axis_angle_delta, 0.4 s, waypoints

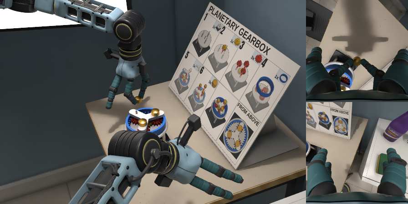R 474 -262 162, 72 15 -68, 21 -98 0, 112, tips 19 -74 127, 19 75 127, -19 74 127, -19 -74 127. L 501 148 84, -5 4 -100, 89 45 -3, 112, tips 19 92 115, 19 -83 121, -19 -15 131, -19 16 131. Base. Camera 142 -743 763, 34 73 -59, 88 -47 -7

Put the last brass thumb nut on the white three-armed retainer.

right position: 0.0 0.0 0.0; thumb: 0.0 0.0 0.0; index: 0.0 -0.1 0.0; middle: 0.0 0.0 0.0
left position: -0.9 -1.3 3.8; rotation: -0.01 0.05 1.00 52.0; thumb: 0.0 0.0 0.0; index: 0.0 0.1 0.0; middle: 0.0 1.6 -0.7; ring: 0.0 -1.6 -0.7
base: 0.0 0.0 0.0
